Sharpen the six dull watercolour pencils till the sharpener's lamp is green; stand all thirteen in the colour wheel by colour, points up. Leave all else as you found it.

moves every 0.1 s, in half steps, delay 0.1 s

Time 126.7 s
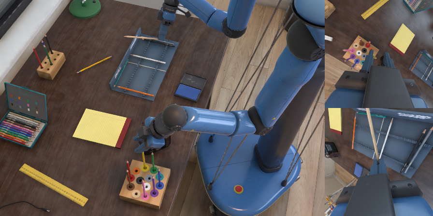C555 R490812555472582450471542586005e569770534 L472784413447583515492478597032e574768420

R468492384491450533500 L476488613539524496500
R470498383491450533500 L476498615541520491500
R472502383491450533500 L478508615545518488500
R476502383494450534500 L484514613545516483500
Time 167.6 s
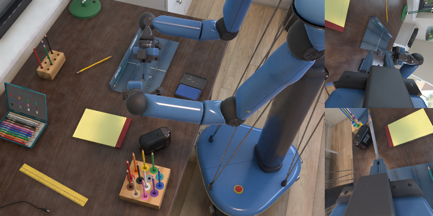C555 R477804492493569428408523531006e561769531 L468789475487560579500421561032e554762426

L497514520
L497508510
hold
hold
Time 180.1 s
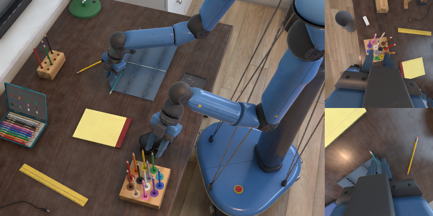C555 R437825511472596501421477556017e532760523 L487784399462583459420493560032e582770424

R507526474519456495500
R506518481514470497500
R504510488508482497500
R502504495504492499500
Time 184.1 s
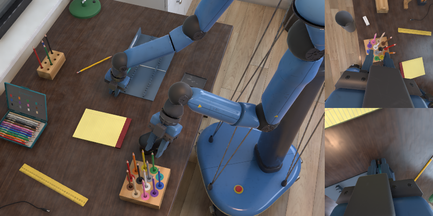C555 R439841506475597507412474539016e527757519 L487784399462583459420493560032e582770424

hold
R502488499
R506476500
R519466506499496496500
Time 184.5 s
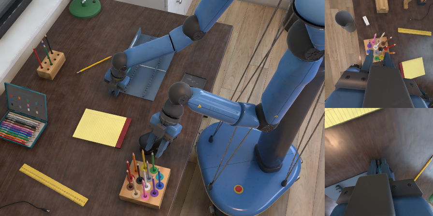C555 R440839506475596507412474539016e529758519 L487784399462583459420493560032e582770424

R532456518497492491500
R552450532490484484500
R566452550485480478500
R550472578483490478500
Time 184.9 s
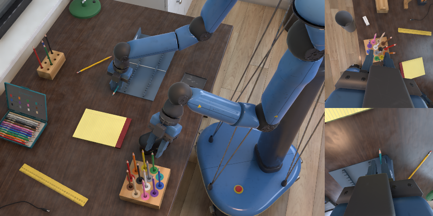C555 R449830511483598500407484532016e538763525 L487784399462583459420493560032e582770424

R524492600486502480500
R508508602496510482500
R500514587504516488500
R501514561506514493500
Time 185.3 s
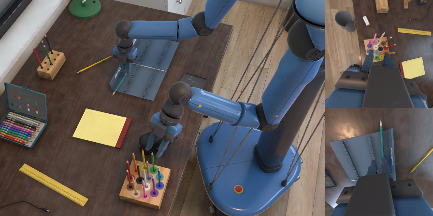C555 R454828531496600493406498535016e535761532 L487784399462583459420493560032e582770424

R502508535505508496500
R504502516
hold
hold
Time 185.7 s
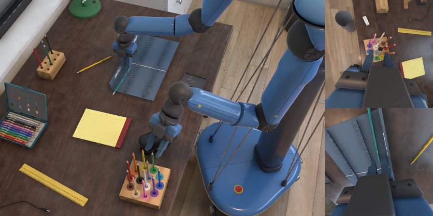C555 R454830538498600496408500540016e534761533 L487784399462583459420493560032e582770424

hold
hold
R499512498
R501526497
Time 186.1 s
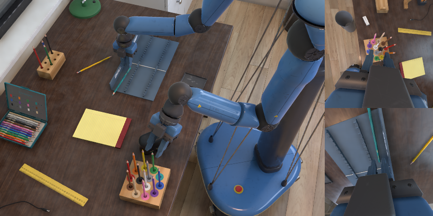C555 R454832538498600496408500540016e534761533 L487784399462583459420493560032e582770424

R501538497
R501542497
R500536500
R500524500
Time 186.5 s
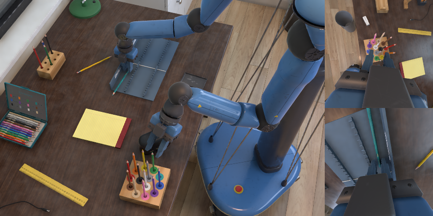C555 R454840538498600496408500540016e532760533 L487784399462583459420493560032e582770424

R500512500
hold
hold
R502500499500500500484
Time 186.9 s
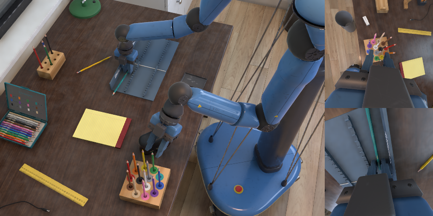C555 R454841538498600496408500540016e532760533 L487784399462583459420493560032e582770424

hold
hold
hold
hold
R500500500
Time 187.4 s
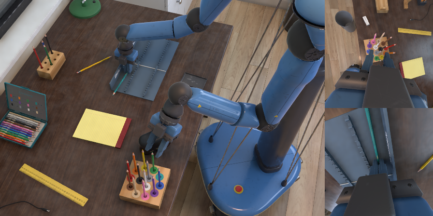C555 R454841538498600496408500540006e532760533 L487784399462583459420493560032e582770424

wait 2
R500486500 L498498505502504499500
R501470497 L494496513504508500500
R499444498 L488494526511512500500
R498422490498502501500 L484494538515518501500
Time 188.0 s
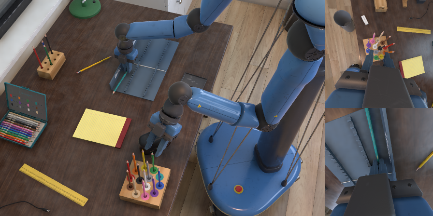C555 R455837537498600496408500540006e534761533 L486783401460584463423491563032e581769424

R499416456484502504500 L478494551522524501500
R504426418470500507500 L477496560528530500500
R512438393462500512500 L475496565532532501500
R518448380459500515500 L476498567536532499500
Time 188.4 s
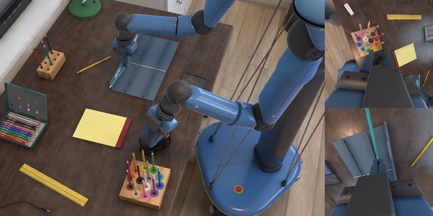C555 R454820525493598482409501541006e540763531 L481782413455588486436479574032e577769423

R525456371458498520500 L477502564539530501500
R533462369459496522500 L476504562540528500500
R542472371461492523500 L475504565540528500500
R549480378465488521500 L474500569539530501500
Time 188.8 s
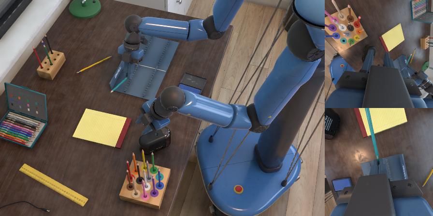C555 R462810494479585451407498538006e553768528 L475783429457586527455454577032e572768421

R550488394470486517500 L475500571536528499500
R545494415478484515500 L475500571532526501500
R534498441484488510500 L479504563526520501500
R523500464491492505500 L481508554519514499500
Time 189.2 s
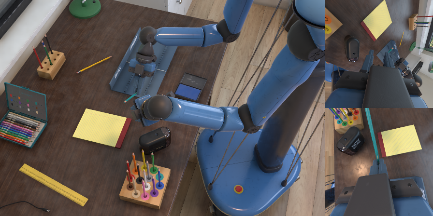C555 R471808476476574437405494529006e564770528 L470783443463577552469437571032e565766421

R511498483 L484518544511508500500
L485526533
R500500500498500501500 L489524523
L494516513
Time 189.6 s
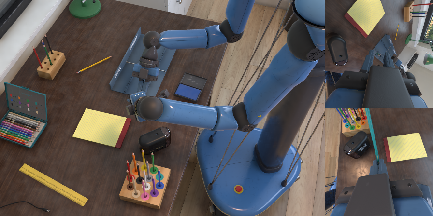C555 R473808473476572434404493527006e565770528 L467787452466574559472433569032e563765422

L498506505
L501502502
hold
hold
hold
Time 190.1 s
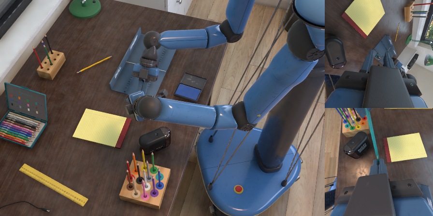C555 R472808473476571434404493527006e565770528 L466789453466574559472433569032e564765422

L500500500500500500468
hold
hold
hold
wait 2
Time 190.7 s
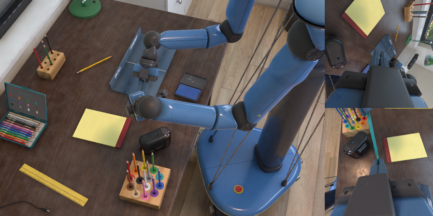C555 R473808473476571434404493527006e565770528 L466789453466574559472433568006e564765422

hold
hold
R502500499500500500515
R502500499500500500511
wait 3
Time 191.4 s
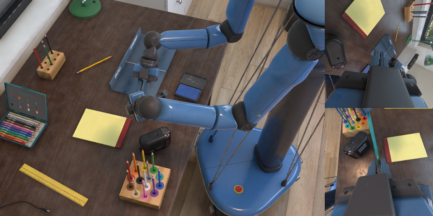C555 R473808473476571434404493527017e565770528 L466789453466574559472433568006e564765422

hold
R502494506 L502494495
R503486514 L503486486498498501500
R506480517 L518478479492492503500
R511480517 L539474473486484507500
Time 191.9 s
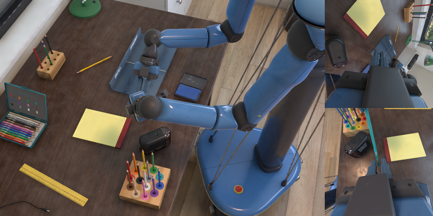C555 R473806475476571434404493527017e566770528 L468786450464575556471434569006e565766422

R509484512 L563466464476476511500
R504492505 L583458452471470513500
L589458435466466511500
L584468416458466503500
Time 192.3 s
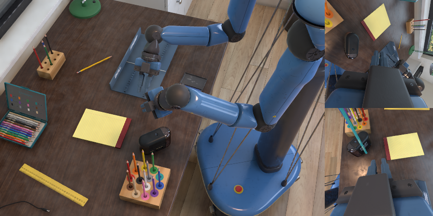C555 R475804477476571434404493527017e567770529 L484778439448580529460447575006e585770423

L570492400453466494500
L552522387450468485500
L535544391450474480500
R500500500 L520558405454482481500
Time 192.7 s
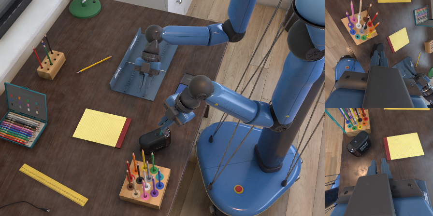C555 R474804477476571434404493527017e567770529 L496781416453587488440479577006e593770424

L510552430464490483500
L504538458474496488500
L501522478485498493500
hold
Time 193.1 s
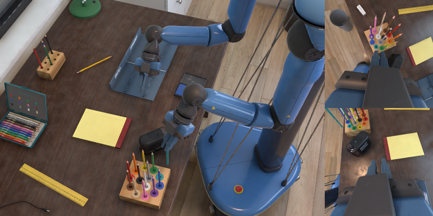C555 R474804477476571434404493527017e567770529 L498790405462587468435500576006e594770424

hold
L498500501
hold
L500500500
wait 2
L491502493
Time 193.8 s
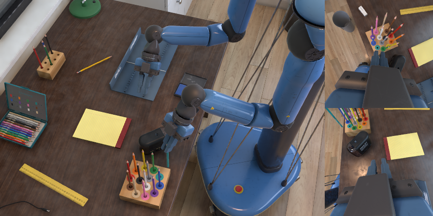C555 R474804477476571434404493527017e567770529 L498790405462587467435500576006e594770424

L481502484
L471506474
L465510468
L472514476
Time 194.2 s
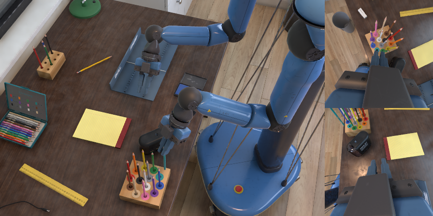C555 R474804477476571434404493527017e567770529 L493791401462587467435500576006e588770423

L486516490
L497518497
L500520500
L500520500
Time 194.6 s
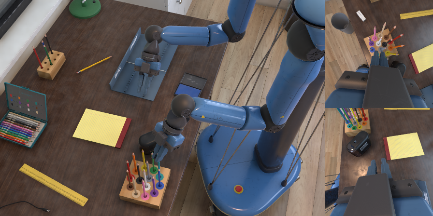C555 R474804477476571434404493527017e567770529 L490795398462587467435500576006e588770423

L500522500
L500528500
L500534500
L502532499
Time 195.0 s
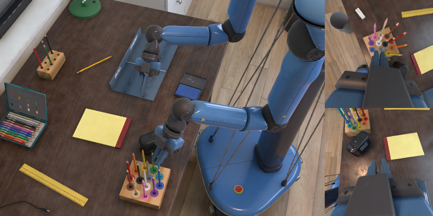C555 R474804477476571434404493527017e567770529 L490801398462587467435500576006e589770423

L502526499
L500514500
hold
hold
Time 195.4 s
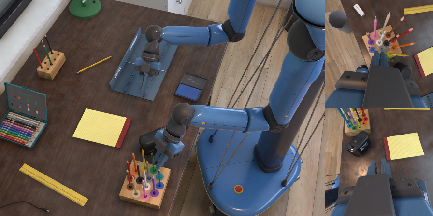C555 R474804477476571434404493527017e567770529 L490806398462587467435500576006e590770423

hold
hold
L500500500500500500515
L500500500500500500508
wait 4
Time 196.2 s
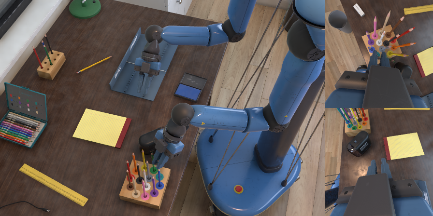C555 R474804477476571434404493527017e567770529 L490806398462587467435500576014e590770423

R500500500500498500540 L503492503
R500500500500498500540 L508482505
R500498500500500500540 L516466513
R500498500500500500540 L524446523
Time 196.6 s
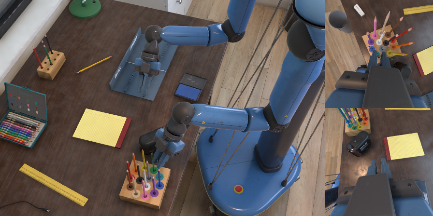C555 R474804477477571434404493526030e566770529 L491803399462587467435500576014e591770424

R502500499501500502540 L542438538500500500540
R501500502501500502540 L561444554503500501540
R501498502500500500528 L571456559503498501540
R502498499 L568468556500498500540
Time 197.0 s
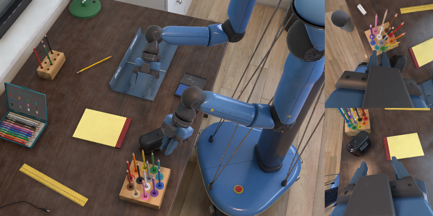C555 R474804477476571434404492526087e567770529 L501790409461586468435499576023e600770423

L555478544499500498540
L536486529499502498540
L519492516499502498540
hold
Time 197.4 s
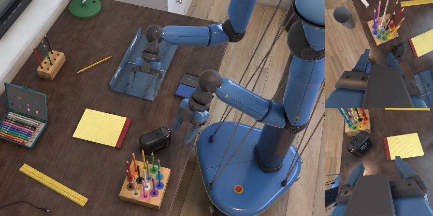C555 R475804477476571434404493526094e567770529 L512786417461586468435500576054e605769421

hold
hold
hold
hold
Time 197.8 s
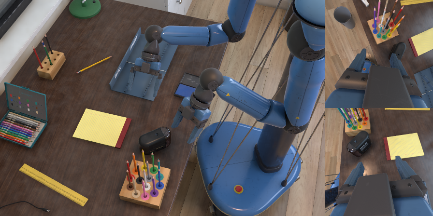C555 R475804477476571434404493526094e567770529 L512786417462586468435500576086e605769421

hold
hold
hold
hold
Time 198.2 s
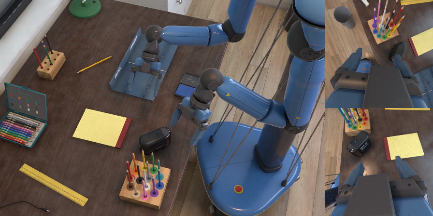C555 R475804477476571434404493526094e567770529 L512786417462587468435500576094e605769421

hold
hold
hold
hold
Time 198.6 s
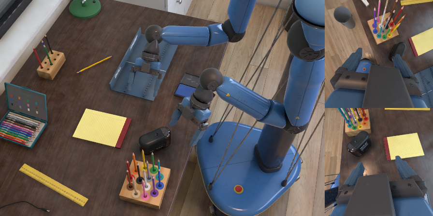C555 R475804477476571434404493526094e567770529 L512786417462586468435500576094e605769421

done
